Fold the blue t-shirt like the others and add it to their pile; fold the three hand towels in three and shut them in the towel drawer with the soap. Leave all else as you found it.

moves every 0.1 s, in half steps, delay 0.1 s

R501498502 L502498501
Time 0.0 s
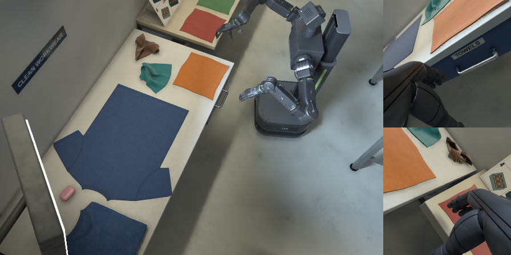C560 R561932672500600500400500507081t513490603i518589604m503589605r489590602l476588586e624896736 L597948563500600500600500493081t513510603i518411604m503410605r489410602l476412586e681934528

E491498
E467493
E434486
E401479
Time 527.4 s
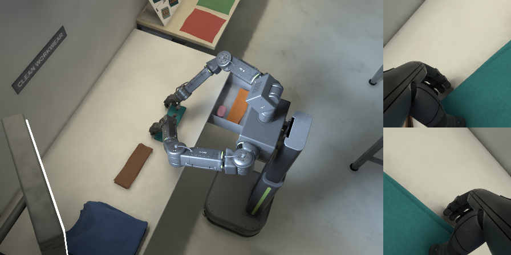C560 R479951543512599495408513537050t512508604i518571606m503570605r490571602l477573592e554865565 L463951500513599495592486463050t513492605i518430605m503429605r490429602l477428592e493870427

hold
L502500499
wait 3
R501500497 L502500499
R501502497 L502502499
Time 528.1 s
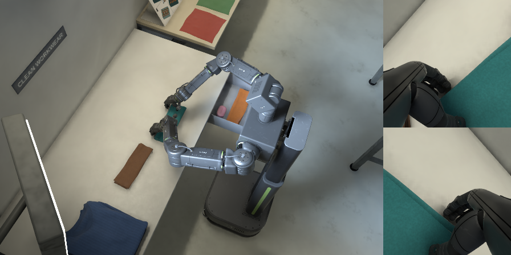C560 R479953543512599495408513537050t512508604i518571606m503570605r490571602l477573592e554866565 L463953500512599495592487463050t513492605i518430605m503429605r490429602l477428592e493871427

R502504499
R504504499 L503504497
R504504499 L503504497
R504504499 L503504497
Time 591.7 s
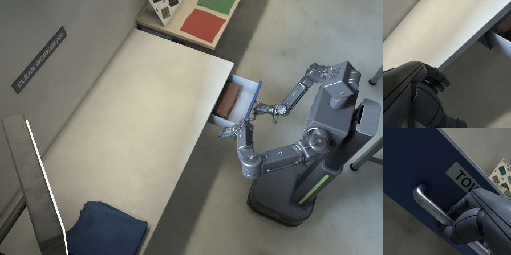C560 R614990561464592515415461535000t513538602i518543606m504535602r490536601l477547592e693909584 L561934486513599495592486462059t512496604i518425605m504426605r490425602l477423591e576857409

R448494520
R448494520
R448494520
R448494520
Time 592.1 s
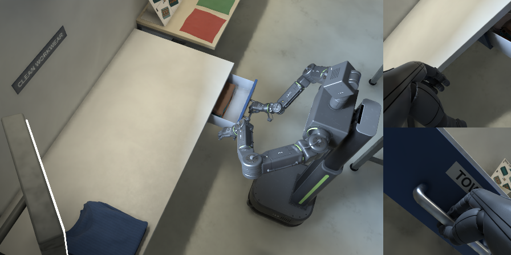C560 R607990564464592515415461535000t513538602i518543606m504535602r490536601l477547592e689909583 L561934486513599495592486462059t512496604i518425605m504426605r490425602l477423591e576857409

R449494519
R449494519
R447494518
R447494518
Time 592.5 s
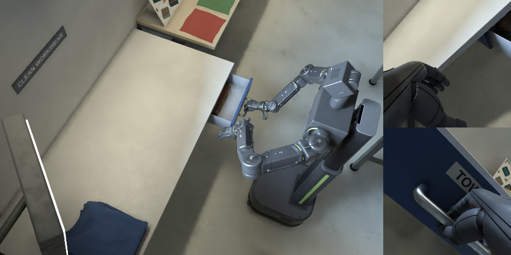C560 R599990567464592515415461535000t513538602i518543606m504535602r490536601l477547592e684910582 L561934486513599495592486462059t512496604i518425605m504426605r490425602l477423591e576857409

R447492518
R449492519
R449492517
R449492517
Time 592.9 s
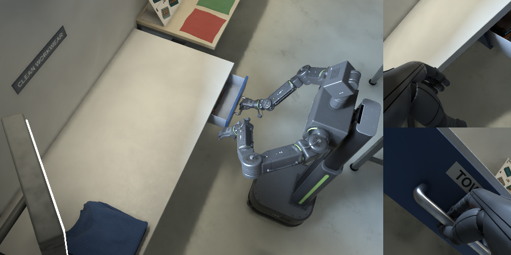C560 R591990571464592515415461535000t513538602i518543606m504535602r490536601l477547592e680910581 L561934486513599495592486462059t512496604i518425605m504426605r490425602l477423591e576857409

R447492518
R447492518
R447492518
R449492517
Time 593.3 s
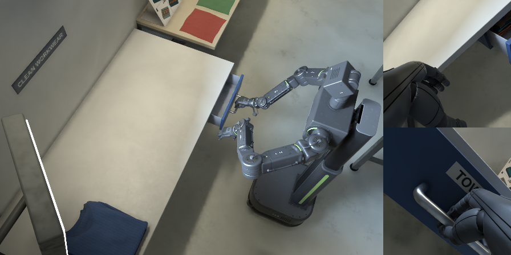C560 R584990574464592515415461535000t513538602i518543606m504535602r490536601l477547592e675911579 L561934486513599495592486462059t512496604i518425605m504426605r490425602l477423591e576857409

R449492517
R449492517
R449492517
R451492517
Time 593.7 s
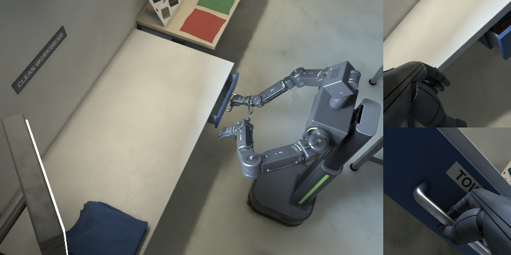C560 R576990577464592515415461535000t513538602i518543606m504535602r490536601l477547592e669911577 L561934486513599495592486462059t512496604i518425605m504426605r490425602l477423591e576857409

R454492515
R460492513
R469492509
R480492504
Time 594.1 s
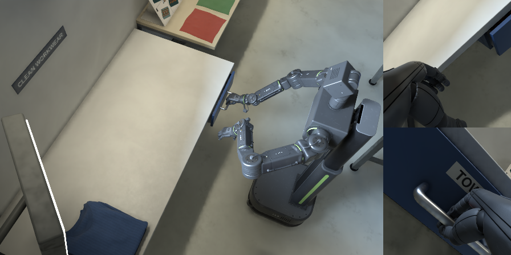C560 R569990580464592515415461535000t513538602i518543606m504535602r490536601l477547592e663911573 L561934486513599495592486462059t512496604i518425605m504426605r490425602l477423591e576857409

hold
R493492499
hold
hold
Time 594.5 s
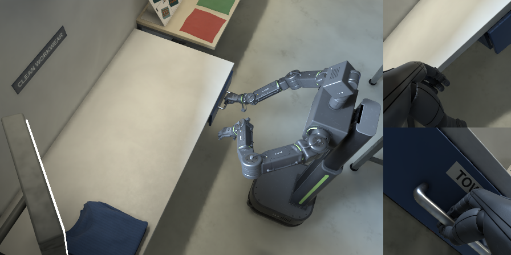C560 R567990580464592515415461535000t513538602i518543606m504535602r490536601l477547592e662911572 L561934486513599495592486462059t512496604i518425605m504426605r490425602l477423591e576857409

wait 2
R495492498
hold
R492492501
R490492502
R489492500
R487492501
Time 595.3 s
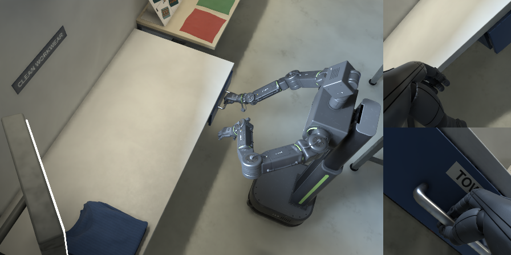C560 R567990581464592515415461535000t513538602i518543606m504535602r490536601l477547592e661911572 L561934486513599495592486462059t512496604i518425605m504426605r490425602l477423591e576857409

R487492501
R486492502
R486490502
R486490502
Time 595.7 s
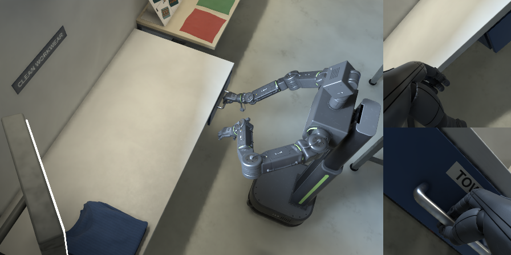C560 R565990581464592515415461535000t513538602i518543606m504535602r490536601l477547592e659911571 L561934486513599495592486462059t512496604i518425605m504426605r490425602l477423591e576857409

R486490502500498500500
R487490501
R487490501
R487490501
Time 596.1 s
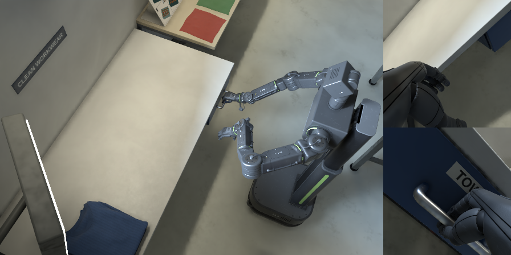C560 R564990582464592514415461535000t513538602i518543606m504535602r490536601l477547592e658911570 L561934486513599495592486462059t512496604i518425605m504426605r490425602l477423591e576857409

R487490501
R487488501
R487488501
R486488502
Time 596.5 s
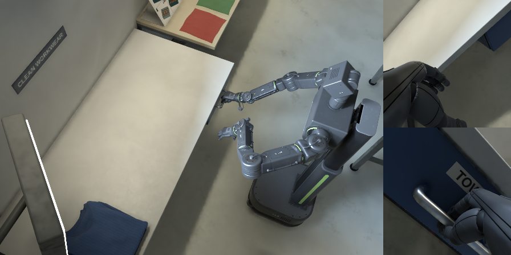C560 R562990583464592514415461535000t513538602i518543606m504535602r490536600l477546592e656911569 L561934486513599495592486462059t512496604i518425605m504426605r490425602l477423591e576857409

R486488502
R503496497l500499500
Rt505529482
hold
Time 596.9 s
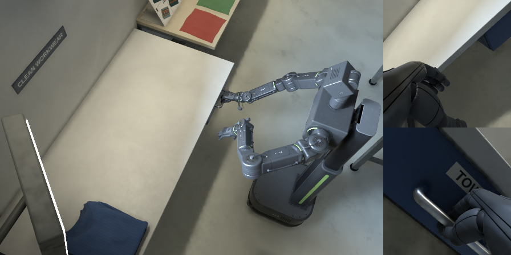C560 R562990583464592514415461535000t513538602i518542606m504535602r490535600l477546592e656911568 L561934486513599495592486462059t512496604i518425605m504426605r490425602l477423591e576857409

R501496497t505528483i497479489l501498499
Rr501498499
hold
Rt504525485i497481490l501499500
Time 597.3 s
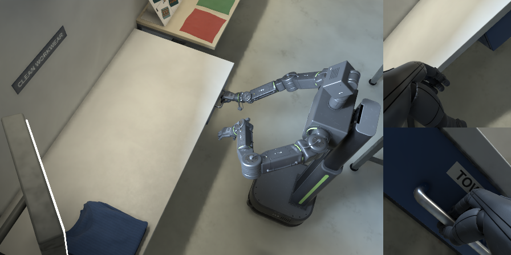C560 R562990583464592514415461535000t513538602i518543606m504535602r490536600l477545591e656911568 L561934486513599495592486462059t512496604i518425605m504426605r490425602l477423591e576857409

Rt502512494i499491496m500499499r500499500
Rt500499500i500501500m500501500r500501500l499500500
Rl500501500
Rt500498500i500502500m500502500r500502500l500502500
Rt500498500i500502500m500503500r499503500l500503500
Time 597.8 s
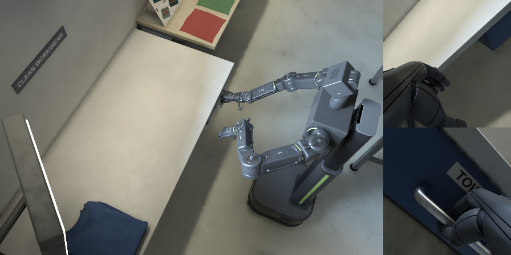C560 R562990583464592514415461534000t513537602i519544606m504536602r490536600l476546592e656911568 L561934486513599495592486462059t512496604i518425605m504426605r490425602l477423591e576857409

Rt499496501i500503500m499505501r499504500l500504500
Rt499486502i500510500m499512502r499513501l500508500
Rt499476502i499514499m498521503r499521502l500512500
Rt499480501i499513499m500515501l500511500
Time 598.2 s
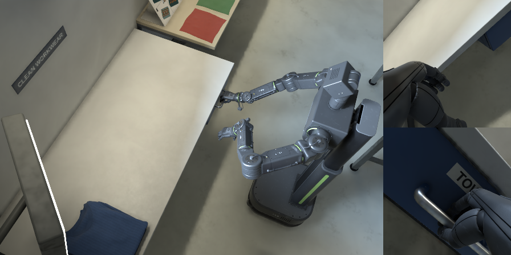C560 R562989583464592514415461535000t513532603i519549606m503541603r489542601l476551592e656911568 L561934486513599495592486462059t512496604i518425605m504426605r490425602l477423591e576857409

Rt500492501m501513502r501512501l501508500
Rt500501500i500503500m501510501r501505500
Rm501510501
Rt500502500m501510501
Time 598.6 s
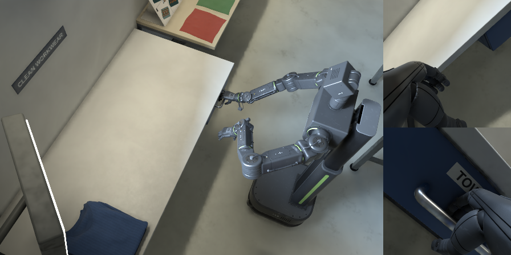C560 R562990582464592514415461535031t512515604i518561605m503555604r489560602l477562592e656911568 L561934486513599495592486462059t512496604i518425605m504426605r490425602l477423591e576857409

R498496501m501510501
Rm501510501
Rm501510501
hold
Rm500509500
Rm500509500
hold
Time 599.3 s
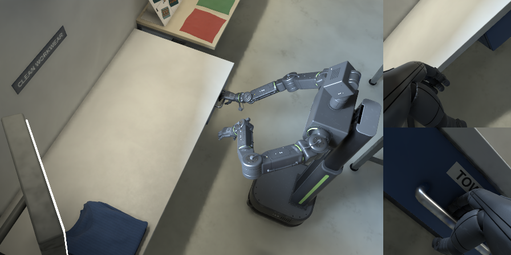C560 R563990582463592514415461535031t513518604i518561605m504560605r490562602l477563592e656911568 L561934486513599495592486462059t512496604i518425605m504426605r490425602l477423591e576857409

hold
R493488503m500510500
R491480504
R489462505
R487448505
R487434505
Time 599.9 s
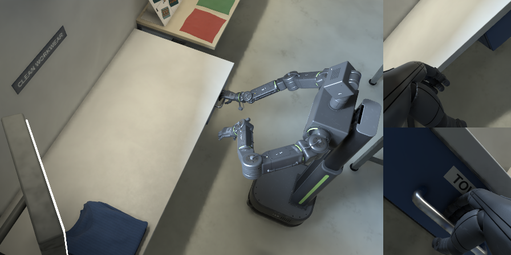C560 R562987582463592515415460535030t513518604i518561605m504559605r490562602l477563592e657911570 L561934486513599495592486462059t512496604i518425605m504426605r490425602l477423591e576857409

R489426505m500513501
R494422500498498494500m499514501
R498420496497498493500m499515501e506446560
R510414492499498492500m499515500
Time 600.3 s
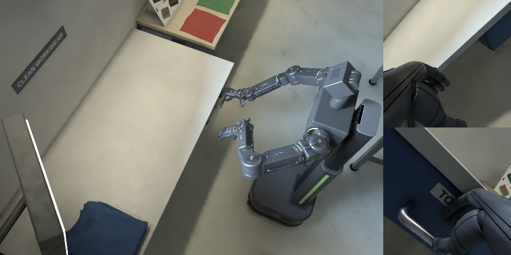C560 R562979582464592514415461535029t512517604i518561605m504557605r490562602l477563592e661907577 L561934486513599495592486462059t512496604i518425605m504426605r490425602l477423591e576857409

R520398485500498494500m499519500
R505492496501500502500t500502500i500498500r500503500l500499500
R499532498m500524501
Rt500501500
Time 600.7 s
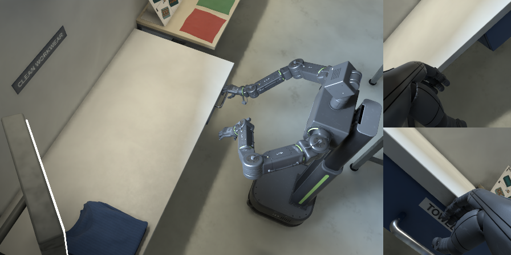C560 R565970580464592514415461535031t513518604i518560605m503563605r490561602l477563592e664901585 L562934485513599495592487462059t512496604i518425605m504426605r490425602l477423591e576857409

R492526506
Rm501510501
Rm500508501
R492506506496498491500m500507501
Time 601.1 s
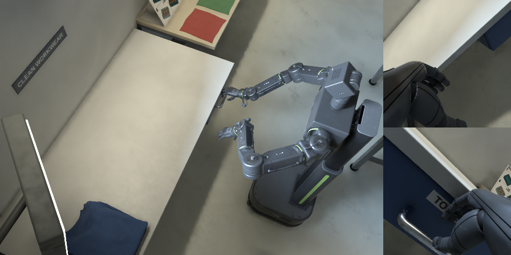C560 R565974580462591515416460535031t513519604i518559605m503566605r490560602l477562592e664905581 L561934486513599495592486462059t512496604i518425605m504426605r490425602l477423591e576857409

R493502505495498489500m500505501
R497496503493498483500m500504501
R499490503491500478500m500503500
R504482500488500471500m500502500
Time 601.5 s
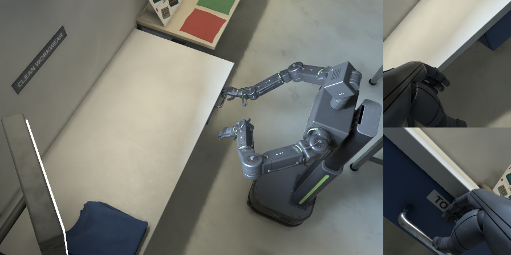C560 R565974580466593513414463536031t513519604i518559605m503565606r490560602l477562592e664904582 L561934486513599495592486462059t512496604i518425605m504426605r490425602l477423591e576857409

R510476498487498464500m500502500
R514472496486498462500m500502500
R519468494486498461500m500502500e471434534
R523468493486498462500m500501500e473438529
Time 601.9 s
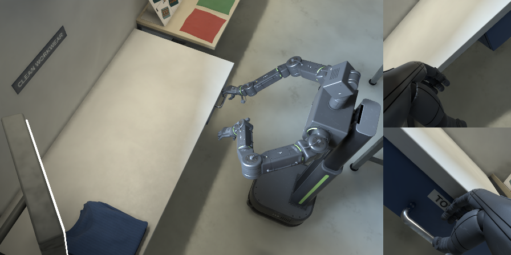C560 R567971579482598507409480537030t513519604i518559605m503564606r490560602l477562592e661897586 L561934486513599495592486463059t512496604i518425605m504426605r490425602l477423591e576857409

R524470490486498467500m500498499e477446523
R520474491488498472500m500496499
R516480496491498480500m500496499
R509486496495498487500
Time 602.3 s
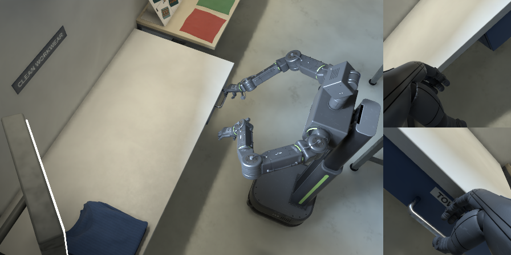C560 R571967578498600500407498537029t513519604i518559605m503562605r490560602l477562592e658889590 L561934486513599495592486462059t512496604i518425605m504426605r490425602l477423591e576857409

hold
R502496499498500496500
R502498499
hold
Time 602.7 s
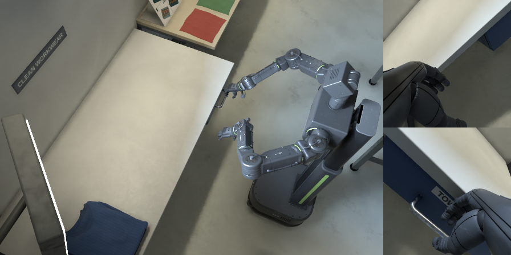C560 R571966578502600498407503537029t513519604i518559605m503560605r490560602l477562592e657887591 L561934486513599495592486462059t512496604i518425605m504426605r490425602l477423591e576857409

hold
R508498494t500496500i500504500m500504500r500504500l500503500
R516496491t500491500i500510500m500509500r500509500l500509500
R532492484t500486500i500514500m500514500r500514500l500514499
R546486476499502498500i500511500
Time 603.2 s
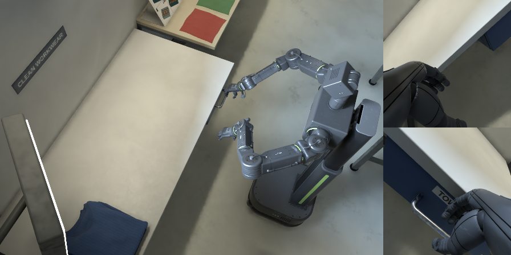C560 R572966577503600498407503537036t512515604i518563605m503564605r490564602l477566592e657887591 L561934486513599495592486462059t512496604i518425605m504426605r490425602l477423591e576857409

R556482468500502496500
R557476461l500501500
R556470457500500496500
R550464455498500494500
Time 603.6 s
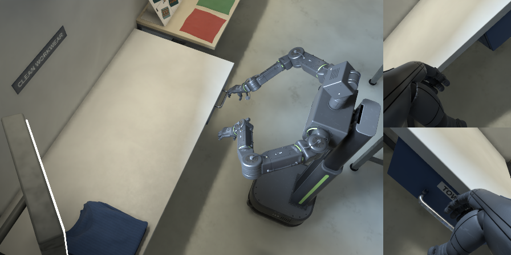C560 R579964574504600498407504538057t512505605i518574605m503574605r490575602l477577591e662886594 L561934486513599495592486462059t512496604i518425605m504426605r490425602l477423591e576857409

R544456455498500494500e513480514
R540450457497500493500
R535442455497500493500
R531434454497500493500
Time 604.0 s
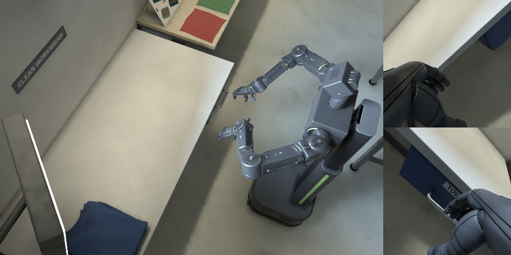C560 R587957566506600498408507538058t512504604i518574605m503575605r490575602l477576591e666884597 L561934486513599495592486462059t512496604i518425605m504426605r490425602l477423591e576857409

R523432458497500493500
R515434463
R508446473498500494500
R505462481
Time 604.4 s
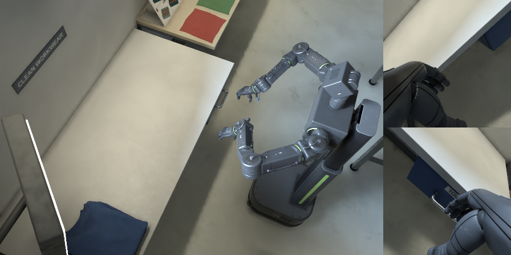C560 R591947559509599496408510538058t512504604i518574605m503575605r490575602l477576591e666880598 L561934486513599495592486462059t512496604i518425605m504426605r490425602l477423591e576857409

R502476488
hold
hold
hold
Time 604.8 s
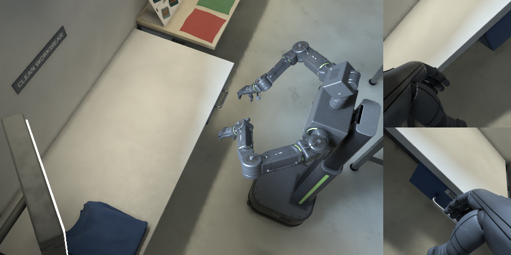C560 R591942557511599495408512538058t512504604i518574605m503575605r490575602l477576591e665879598 L561934486513599495592486462059t512496604i518425605m504426605r490425602l477423591e576857409

hold
hold
hold
hold
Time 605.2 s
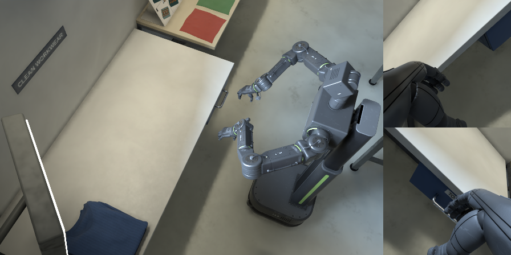C560 R591942557511599495408512538058t512504604i518574605m503575605r490575602l477576591e665879598 L561934486513599495592486462059t512496604i518425605m504426605r490425602l477423591e576857409

hold
hold
hold
hold
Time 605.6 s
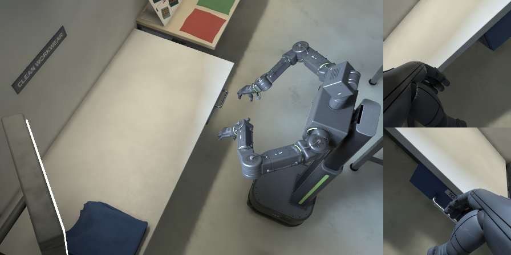C560 R591942557511599495408512538058t512504604i518574605m503575605r490575602l477576591e665879598 L561934486513599495592486462059t512496604i518425605m504426605r490425602l477423591e576857409

done
